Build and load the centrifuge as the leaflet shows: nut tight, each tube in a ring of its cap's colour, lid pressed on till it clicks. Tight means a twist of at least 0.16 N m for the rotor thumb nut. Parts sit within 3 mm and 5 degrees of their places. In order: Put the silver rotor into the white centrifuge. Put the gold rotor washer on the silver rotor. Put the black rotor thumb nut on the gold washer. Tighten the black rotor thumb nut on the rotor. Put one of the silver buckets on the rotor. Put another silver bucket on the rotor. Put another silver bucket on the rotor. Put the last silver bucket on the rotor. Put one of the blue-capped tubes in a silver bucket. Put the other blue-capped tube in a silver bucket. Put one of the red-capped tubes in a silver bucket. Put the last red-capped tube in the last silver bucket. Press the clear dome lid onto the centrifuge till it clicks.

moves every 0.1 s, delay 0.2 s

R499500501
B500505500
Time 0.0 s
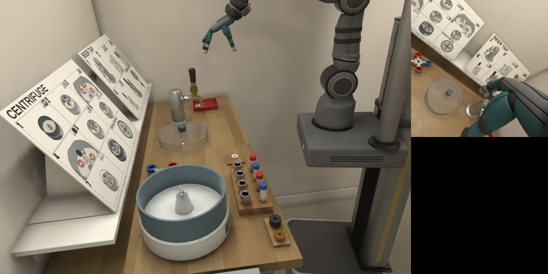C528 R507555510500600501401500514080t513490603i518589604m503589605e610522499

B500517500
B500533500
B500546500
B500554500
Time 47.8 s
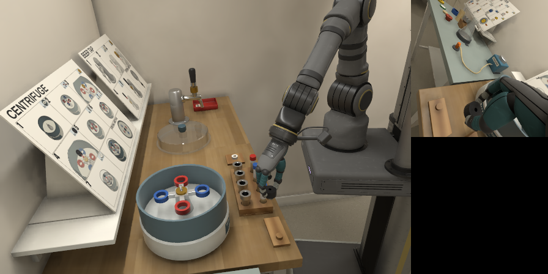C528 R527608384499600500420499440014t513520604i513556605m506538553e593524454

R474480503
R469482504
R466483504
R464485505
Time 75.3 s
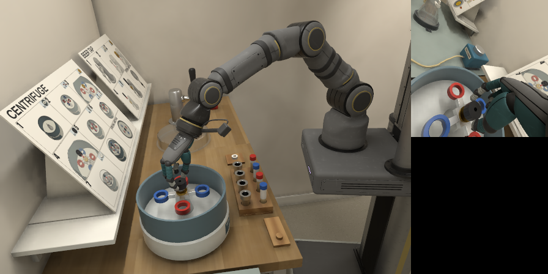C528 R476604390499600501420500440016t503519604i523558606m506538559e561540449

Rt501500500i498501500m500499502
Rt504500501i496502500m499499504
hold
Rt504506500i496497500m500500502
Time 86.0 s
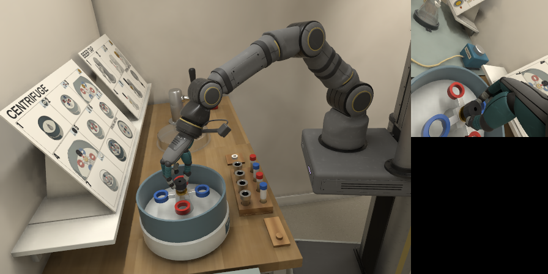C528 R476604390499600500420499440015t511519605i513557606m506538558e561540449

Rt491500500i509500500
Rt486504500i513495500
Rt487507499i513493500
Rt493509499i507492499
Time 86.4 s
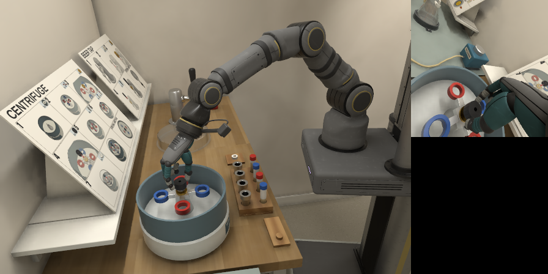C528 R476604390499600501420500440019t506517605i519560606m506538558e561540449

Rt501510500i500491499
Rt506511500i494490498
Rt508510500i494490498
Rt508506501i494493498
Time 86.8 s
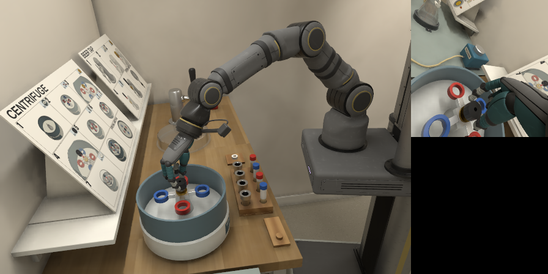C528 R476604390499600501420500440006t498526605i528551606m506538558e561540449

Rt509505500
Rt510505500i494494497
Rt510505499i493494497
Rt511506499i493493497
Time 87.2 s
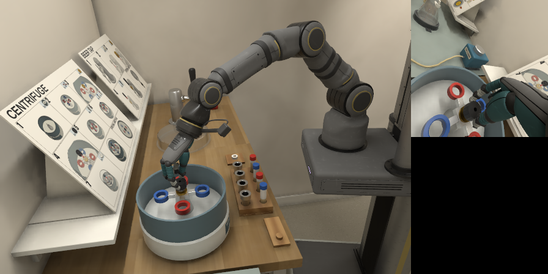C528 R476604390499600500420499440007t500525605i525552606m506538558e561540449

Rt511506498i493493497
Rt511507498i494492497
Rt510508498
Ri497491498
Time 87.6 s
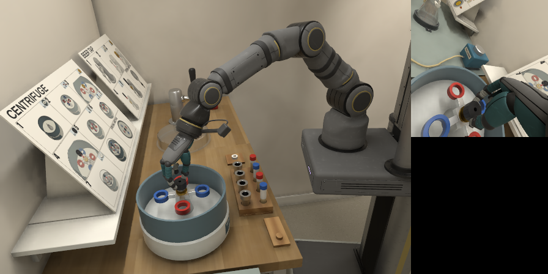C528 R475604390499600500420500440012t507522605i516556606m506538558e561540449

Rt503498500i498502500
Rt501495500i499505500
Rt499495500i502504500
Rt493498500i507502500
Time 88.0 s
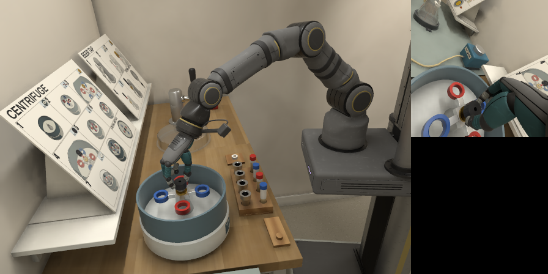C528 R476604390499600500420500440016t512519605i513558606m506538558e561540449

Rt487503500i512497500
Rt485507499i513494500
Rt490508499i509493500
Rt498509499i502492499
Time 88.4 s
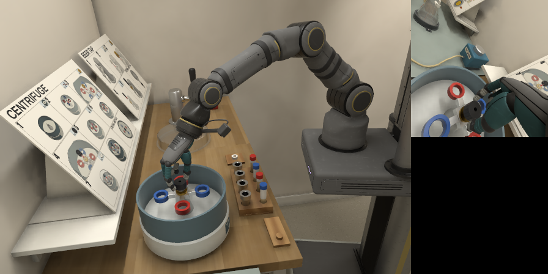C528 R476604390499600501420500440016t500519605i524558606m506538558e561540449

Rt505510500i496490498
Rt508511500i494489497
Rt509506501i495492498
Ri495493498
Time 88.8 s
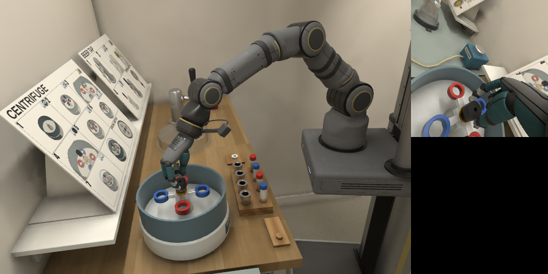C528 R476604390499600500420500440005t499527605i526551605m506538558e561540449

Rt509505500i494494498
Rt509505499i493494497
Rt510505498i493494497
Rt511506498i494493497
Rt511507498i494492497
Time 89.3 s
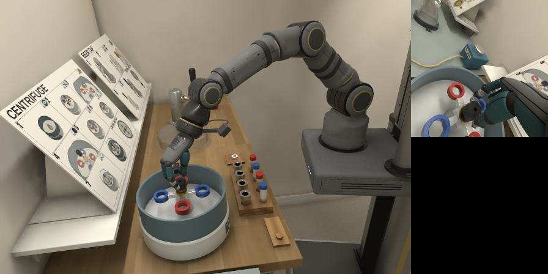C528 R476604390499600500420500440009t502524605i522554606m506538558e561540449

Rt510508498i495492498
hold
Rt504499500i498501500
Rt502496500i499504500
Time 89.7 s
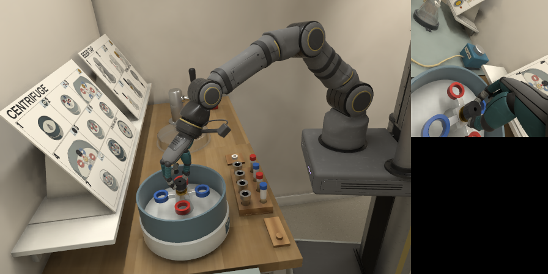C528 R475604390499600501420500440013t509521605i514556606m506538558e561540449

Rt501496500i499505500
Rt497497500i504503500
Rt490501500i510499500
Rt486505500i514495500
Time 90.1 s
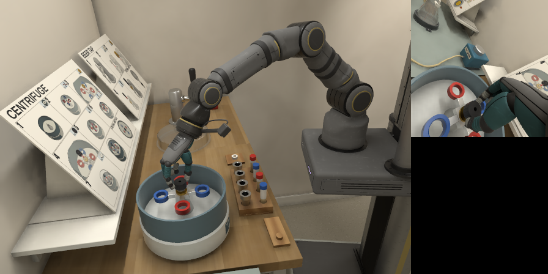C528 R476604390499600500420499440019t511517605i513560606m506538558e561540449

Rt487508499i512493500
Rt494509499i505492499
Rt502510500i498491499
Rt508511500i494489498
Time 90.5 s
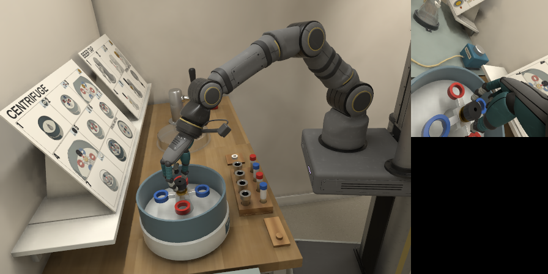C528 R476604390499600501420500440012t497521605i528555606m506538558e561540449

Rt509507501
Rt508505501i495493498
Rt509505500
Rt510505499i494494497
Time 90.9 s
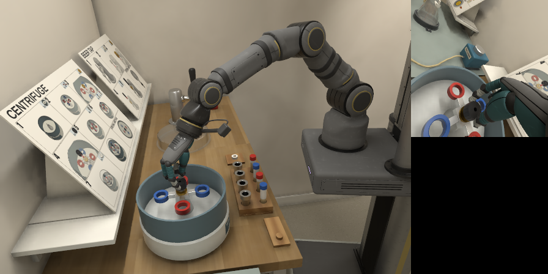C528 R476604390499600500420499440005t499527605i526551606m506538558e561540449

Rt510505499i493494497
Rt511505498i493494497
Rt511507498i493493497
Rt511508498i494492497
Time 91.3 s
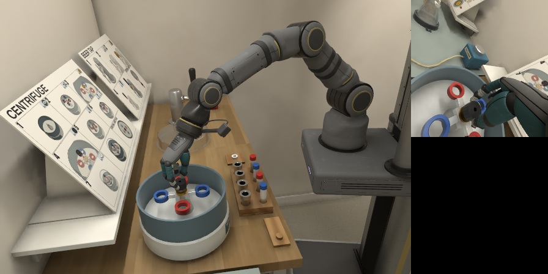C528 R476604390499600500420499440009t503523605i522554606m506538558e561540449

Ri495492497
Rt504500500i496501500
Rt503498500i499503500
Rt502496500i500505500
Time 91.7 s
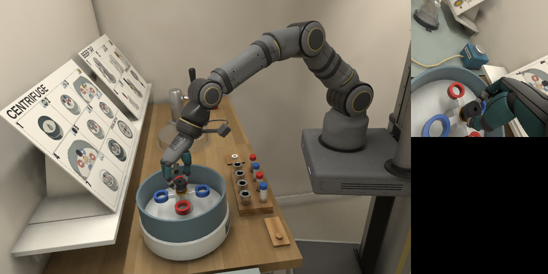C528 R476604390499600501420500440014t510520605i513556605m506538558e561540449

Rt499497500i502504500
R500500501t492499500i507501500
Rt487504500i513496500
Rt486507499i514493500
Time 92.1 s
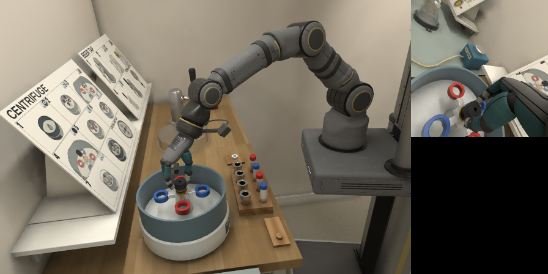C528 R476604390499600501420500440020t511516605i514561606m506538558e561540449

Rt491508499i508492500
Rt499509499i501492499
Rt506511500i495490498
Rt509511500i494490497
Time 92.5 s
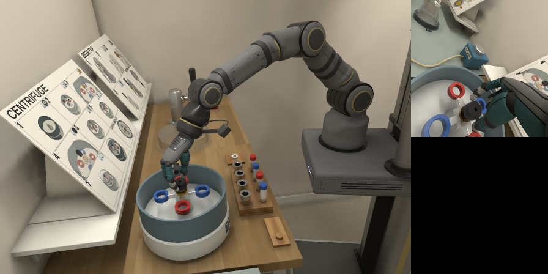C528 R476604390499600501420500440010t496523605i528553606m506538558e561540449

Rt509506501i495493498
Rt509505500i495493498
Rt509504500i494494498
Rt509505499i493494497
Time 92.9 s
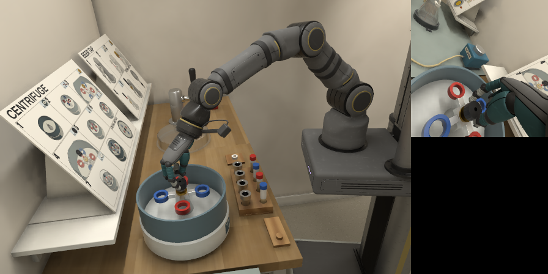C528 R476604390499600500420499440005t499526605i526551606m506538558e561540449

Rt510505498i493494497
Rt510506498i493493497
Rt511507498i494492497
Ri495492498
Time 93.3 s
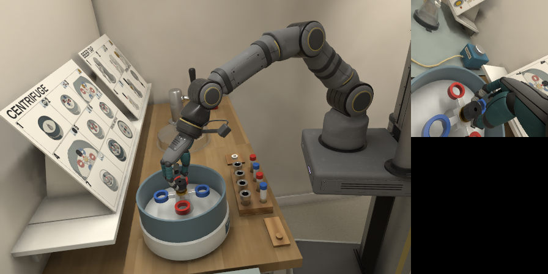C528 R476605390499600500420500440011t504523605i520555606m506538558e561540449

Rt508510498
Rt503499500i498502500
Rt501496500i499505500
Rt500496500i501505500
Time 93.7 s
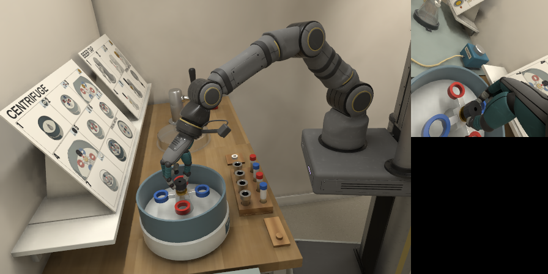C528 R476605390499600501420500440014t512520605i513557606m506538558e561540449

Rt495498500i505502500
Rt489501500i511498500
Rt485506500i514494500
Rt489508499i511492500
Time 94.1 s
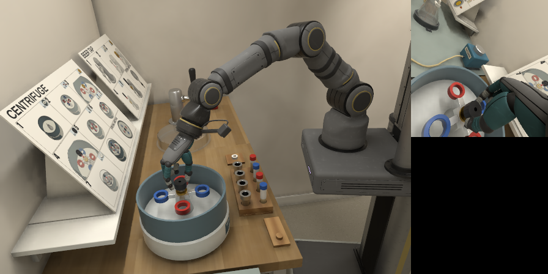C528 R476604390499600501420500440020t509517605i516561606m506538558e561540449

Rt496509499i504492499
Rt504510500i497491498
Rt508510500i494490498
Rt509506500
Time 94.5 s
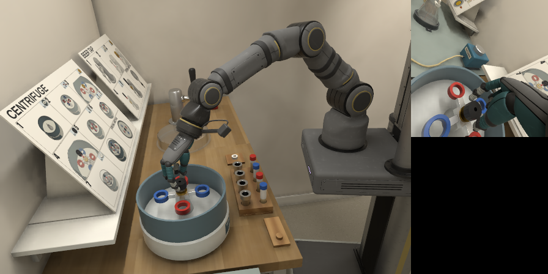C528 R476604390499600501420500440007t497525605i528552605m506538558e561540449

Ri494493498
Rt508505500
Rt509505499i494494497
Rt510505499i493494497
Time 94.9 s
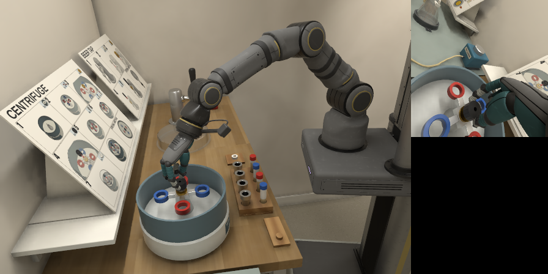C528 R476604390499600500420499440006t500526605i525552606m506538558e561540449

Rt511506499i493493497
Rt511507498i493493497
Rt510508498i495492497
Rt509509498i496491498
